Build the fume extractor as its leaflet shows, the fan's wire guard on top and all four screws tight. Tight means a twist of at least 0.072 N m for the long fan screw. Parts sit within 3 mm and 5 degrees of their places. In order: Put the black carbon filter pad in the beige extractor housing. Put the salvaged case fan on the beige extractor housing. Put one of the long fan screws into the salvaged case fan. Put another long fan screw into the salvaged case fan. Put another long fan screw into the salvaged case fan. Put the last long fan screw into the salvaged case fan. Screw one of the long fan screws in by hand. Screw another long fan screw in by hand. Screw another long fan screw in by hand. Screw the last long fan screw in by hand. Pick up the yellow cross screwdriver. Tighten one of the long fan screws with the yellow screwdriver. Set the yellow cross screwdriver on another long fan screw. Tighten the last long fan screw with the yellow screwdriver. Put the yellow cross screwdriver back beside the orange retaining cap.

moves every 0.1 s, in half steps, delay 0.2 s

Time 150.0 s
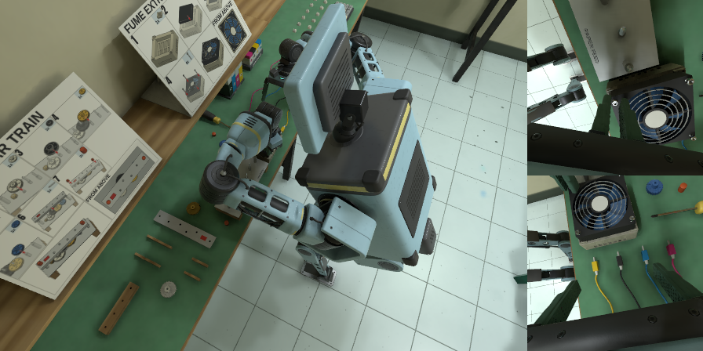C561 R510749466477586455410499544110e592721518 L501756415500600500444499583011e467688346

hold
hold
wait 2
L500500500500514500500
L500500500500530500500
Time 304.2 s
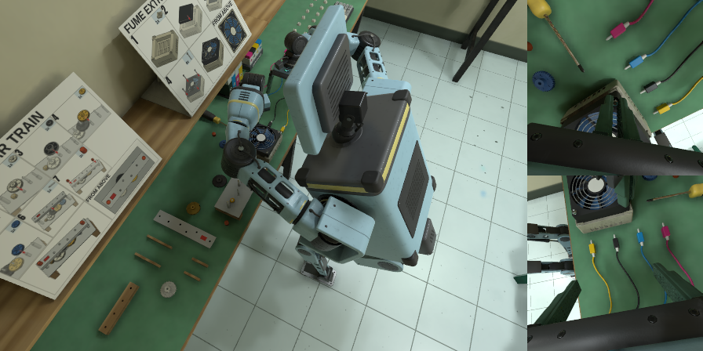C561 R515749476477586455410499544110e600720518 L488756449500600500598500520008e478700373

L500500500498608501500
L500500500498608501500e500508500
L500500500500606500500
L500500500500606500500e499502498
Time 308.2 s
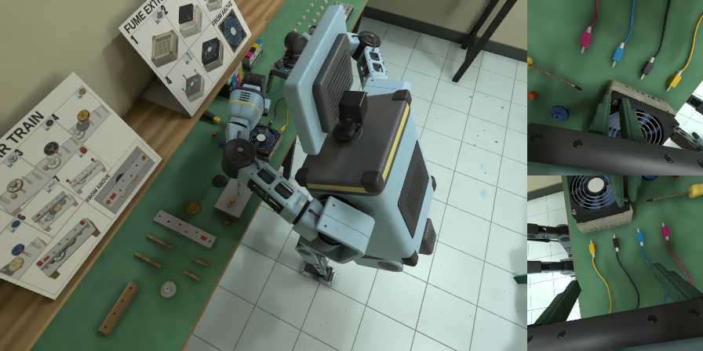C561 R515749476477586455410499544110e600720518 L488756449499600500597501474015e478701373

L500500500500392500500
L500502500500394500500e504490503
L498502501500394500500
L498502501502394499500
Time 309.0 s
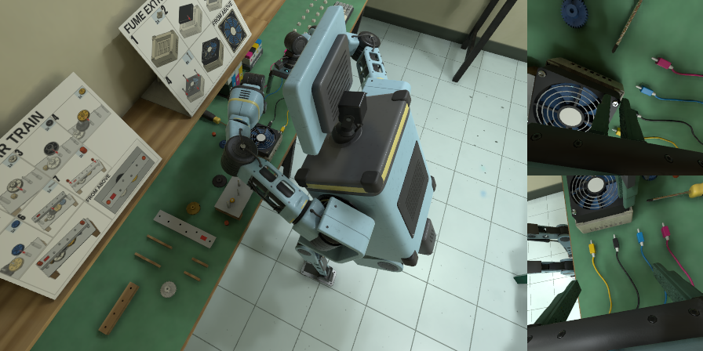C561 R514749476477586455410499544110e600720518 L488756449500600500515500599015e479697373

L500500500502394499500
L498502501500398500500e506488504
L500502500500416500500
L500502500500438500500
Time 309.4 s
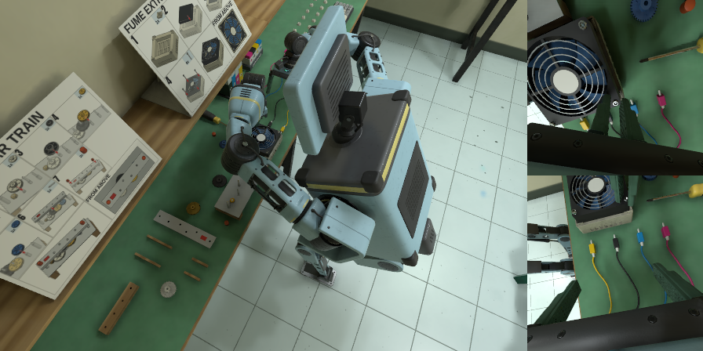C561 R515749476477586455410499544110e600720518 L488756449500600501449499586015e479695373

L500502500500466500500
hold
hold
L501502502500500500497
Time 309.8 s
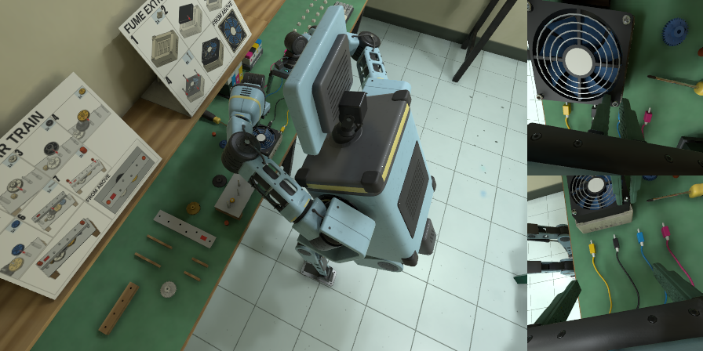C561 R515749476477586455410499544110e600720518 L488756449500600500415500553015e480693373

hold
hold
L500502500502500499497
hold
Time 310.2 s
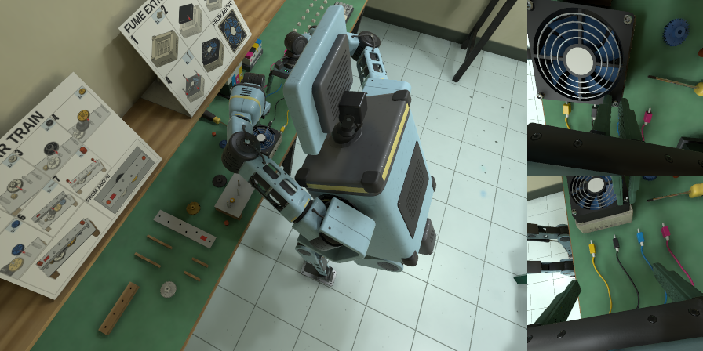C561 R515749476477586455410499544110e600720518 L488756449500600500415500553012e480693373

L500502500500500500497
hold
hold
L500502500500506500500
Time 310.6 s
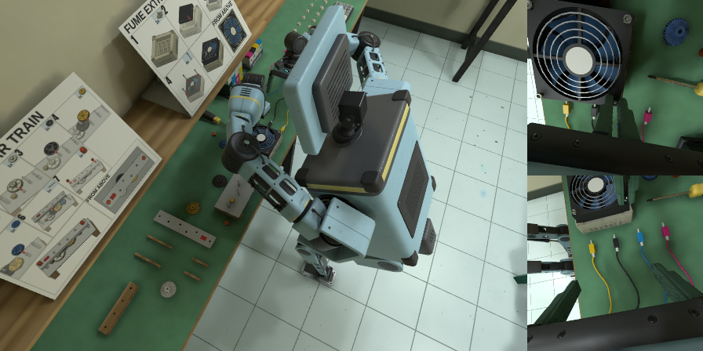C561 R515749476477586455410499544110e600720518 L488756449500600501415500553008e480693373

L500502500500524500500e500500500
L500502500500546500500
L500502500500576500500
L500502500500598500500e496512500
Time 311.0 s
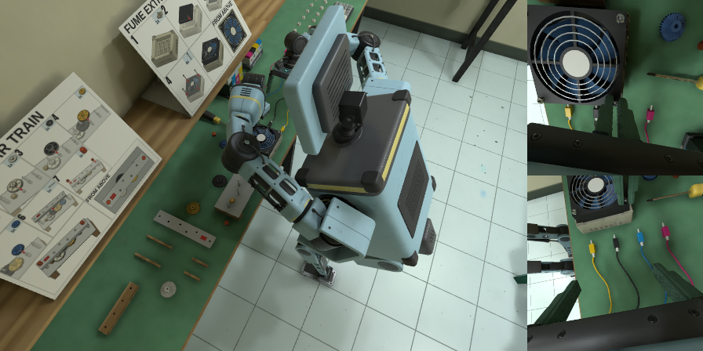C561 R515749476477586455410499544110e600720518 L488756449500600501419500559008e480693373

L500500500500608500500
L500500500500612500500
L500500500500612500500e496514502
L500502500500610500500
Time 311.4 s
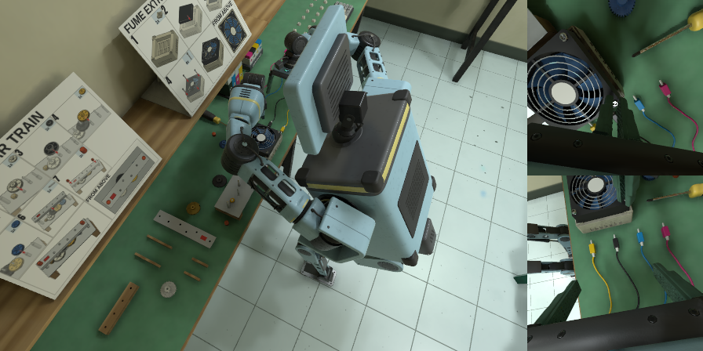C561 R515749476477586455410499544110e600720518 L488756449500600500482500598008e479695373

L500502500501610502500e497506499
L500500500500610500500
L500500500498610501500
L500500500498610501500
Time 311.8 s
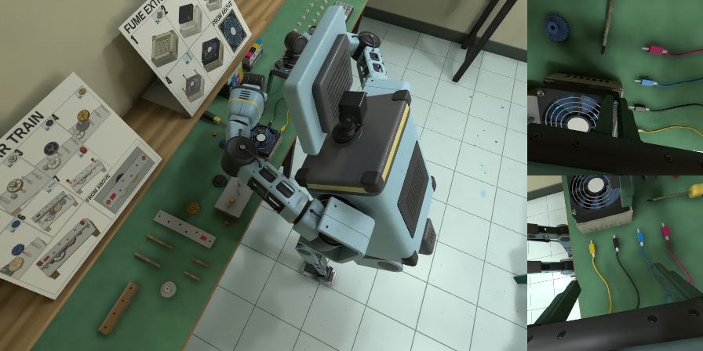C561 R515749476477586455410499544110e600720518 L488756449500600501559499581008e478698372

L500500500500610500500e498510501
L500500500500610500500
L500500500500610500500e497502499
L500500500500610500500
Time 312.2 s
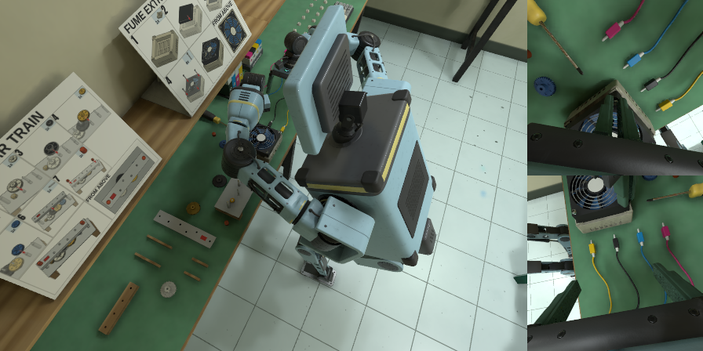C561 R515749476477586455410499544110e600720518 L488756449500600500597500522008e478701373

L500500500500610500500
L500500500500610500500e498510501
L500500500501610502500
L500500500501610502500e498502496
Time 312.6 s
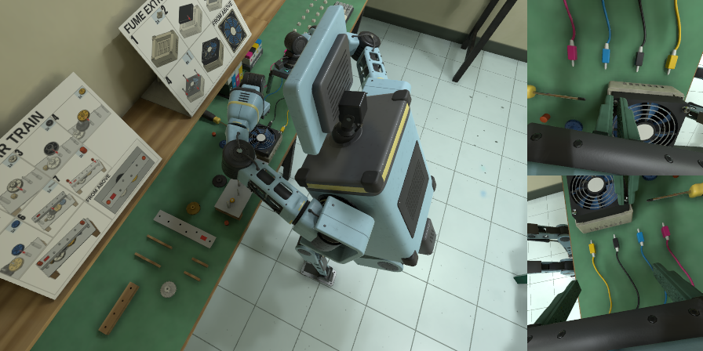C561 R515749476477586455410499544110e600720518 L488756449500600500583500445008e477702373

L500500500500610500500
L500500500500610500500
L500500500500610500500e499504498
L500500500501608502500
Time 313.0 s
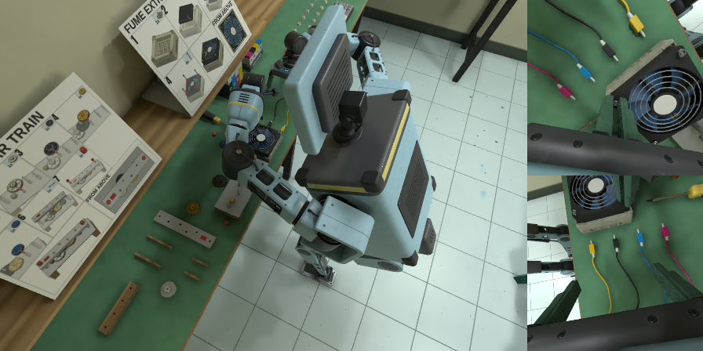C561 R515749476477586455410499544110e600720518 L488756449500600500507500400008e477703373

L500500500501588502500
L500500500500564500500
L500500500500534500500
L500500500500512500500
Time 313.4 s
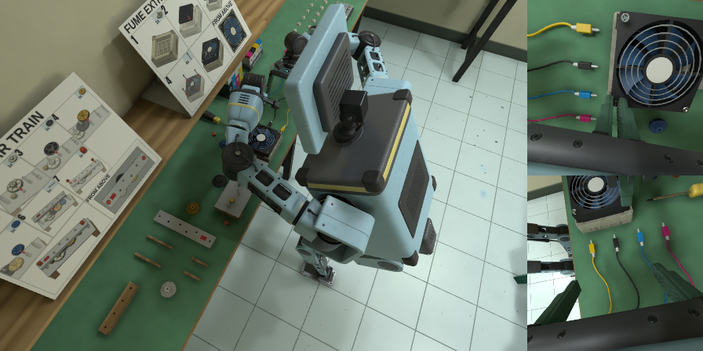C561 R515749476477586455410499544110e600720518 L488756449500600501445500416008e477705373

hold
hold
L500500500500500500511
hold
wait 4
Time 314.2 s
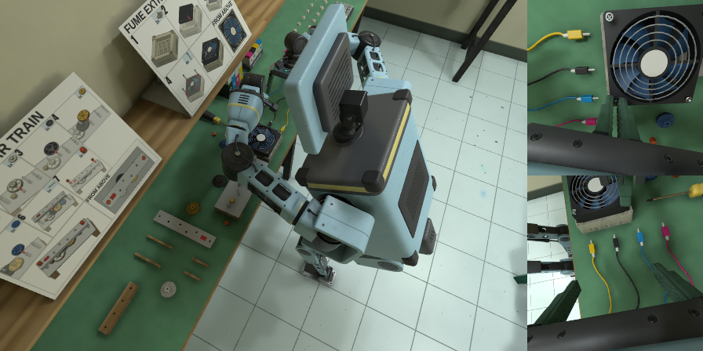C561 R515749476477586455410499544110e600720518 L488756449500600501433500426008e477705373

hold
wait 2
L500492500
L500482500500498500500
L500478500500488500500
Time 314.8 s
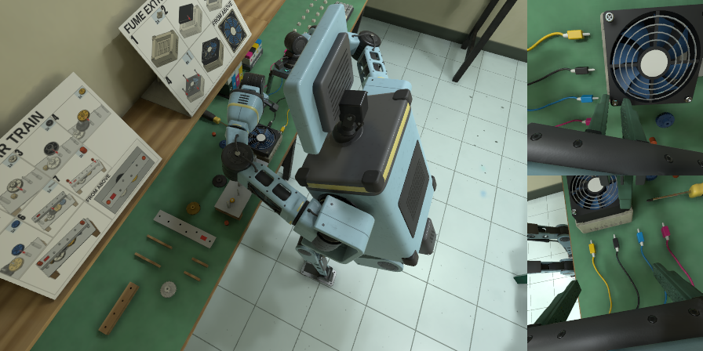C561 R515749476477586455410499544110e600720518 L488756449500600501433500426019e477705373

L502482499500474500500
Re498500501 L502490499500456500500e503486501
L504498498500438500500e501486497
Re500506500 L507500496500420500500
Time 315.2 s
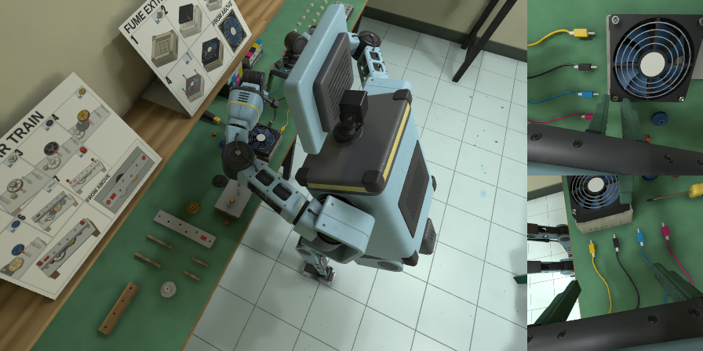C561 R515749476477586455410499544110e600720518 L488752449500600501440500420019e477703373

L511500495500408500500
L514502493499402498500
L516498492500400500500e497490495
L520500490500400500500e499486494
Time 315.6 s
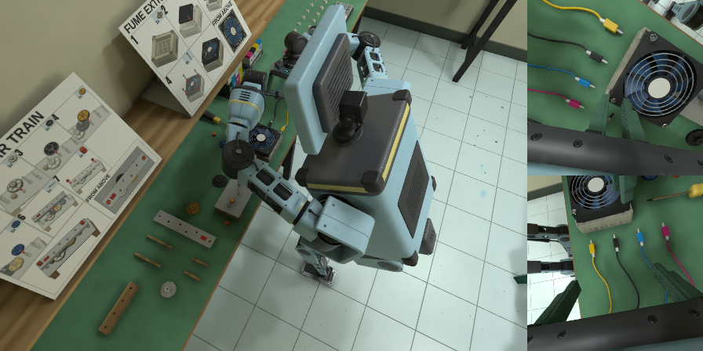C561 R515749476477586455410499544110e600720518 L490752448499600500492500400019e477702372

L522500489502402499500e497486495
L523500489501402497500e498484492
L525500488499402498500
L527500487499400498500
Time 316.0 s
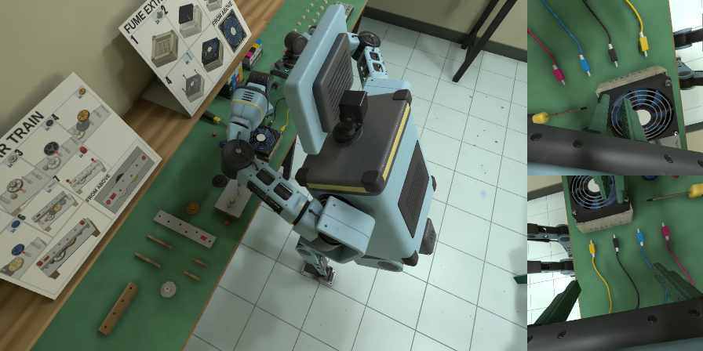C561 R515749476477586455410499544110e600720518 L494752447499600501561501420019e477699371

L527496487500400500500
L526502485500402500500e502480495
L527502487500402500500
L527500487499400498500
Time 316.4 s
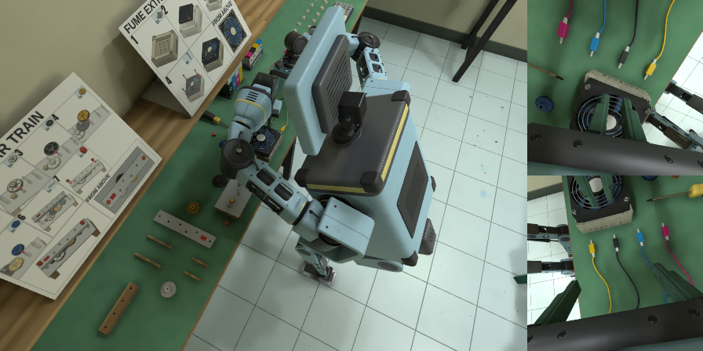C561 R515749476477586455410499544110e600721518 L499752444500600501598501482019e477697370

L527500487501400497500e503482496
L523500489502402499500e505476497
L524500490500402500500e508474498
L522500489499402498500e507476496
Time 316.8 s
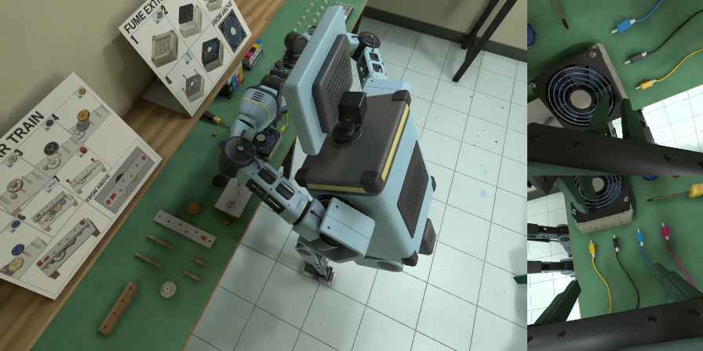C561 R515749476477586455410499544110e600721518 L505752441500600500585500552019e477692369

L518498491500400500500
L514500493500400500500
L513500496502402499500e511476499
L509500496502402499500e511470495
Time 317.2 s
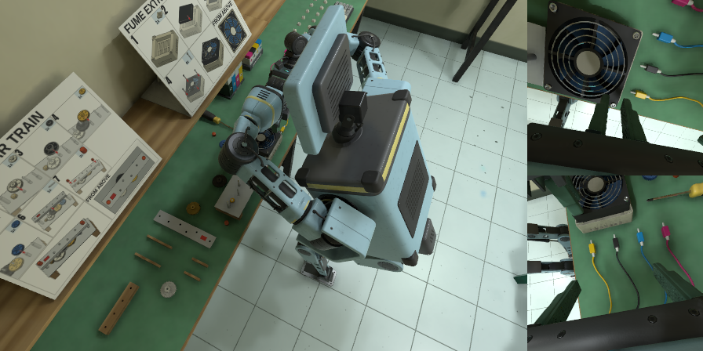C561 R515749476477586455410499544110e600720518 L509752439499600500529500596019e479687369

L507500496499406498500
L504504498499426498500
L500508500500452500500
L498510501500476500500
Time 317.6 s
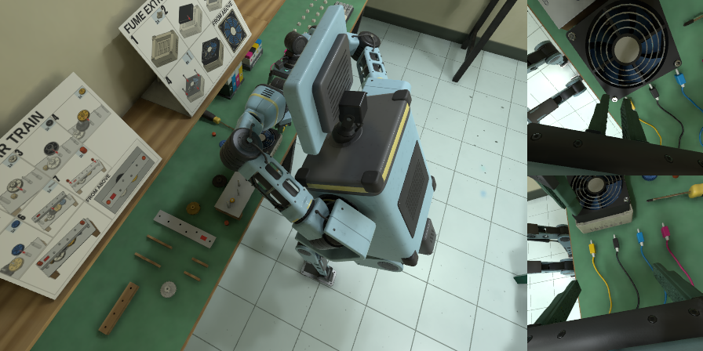C561 R515749476477586455410499544110e600720518 L512752438500600500459500591019e481682368

L500512500500492500500
L500512500
L500510500
hold
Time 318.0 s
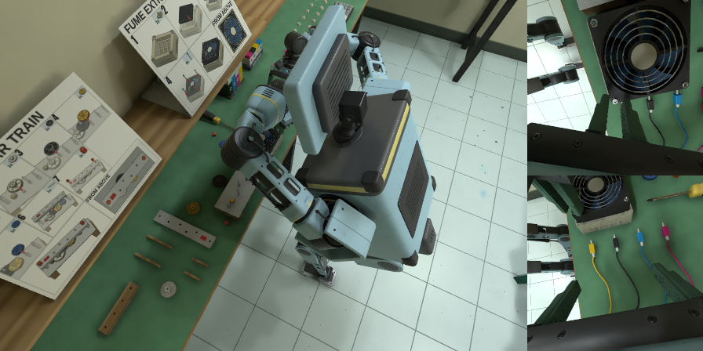C561 R515749476477586455410499544110e600720518 L512754438500600500439500579019e482682369

hold
hold
L500502500
hold
hold
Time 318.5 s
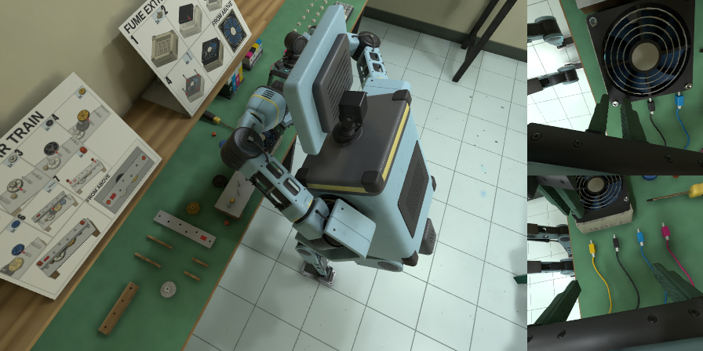C561 R515749476477586455410499544110e600720518 L512755438500600500439500579019e482682369

hold
L500500500500500500497
hold
L500500500500500500497
hold
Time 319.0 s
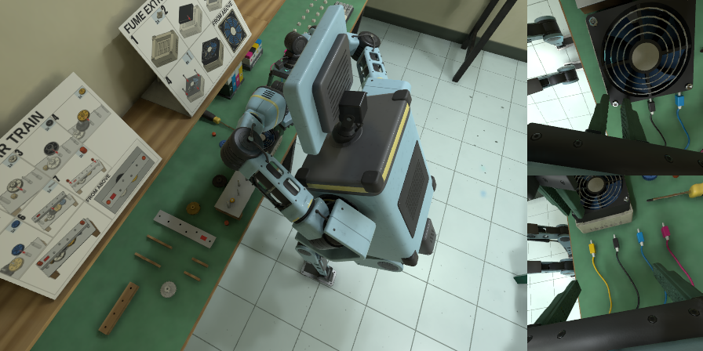C561 R515749476477586455410499544110e600720518 L512756438500600500439500579019e482682369

L501500502500500500497
hold
L500500500500500500497
hold
